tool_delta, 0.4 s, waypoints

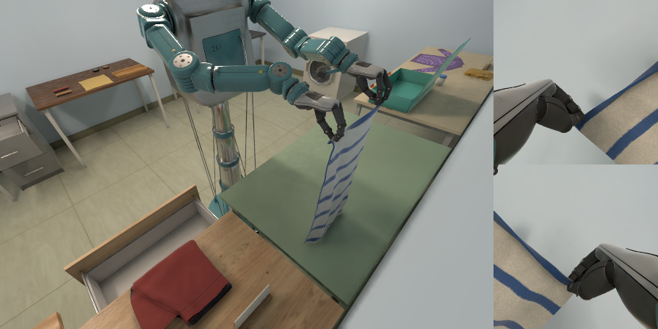R 215 380 523, 35 85 -39, 56 -53 -64, 1, tips 12 39 123, 19 54 125, 3 57 126. L 384 369 675, 36 85 -38, -59 53 61, 0, tips 11 -49 121, 20 -46 123, 3 -53 124. Base. Camera 1745, -4 67 74, 100 7 0

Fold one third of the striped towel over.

R498459501504500500499t507526488i501484493m502490495 L499540500496499500500t507483491i500511493m502508496
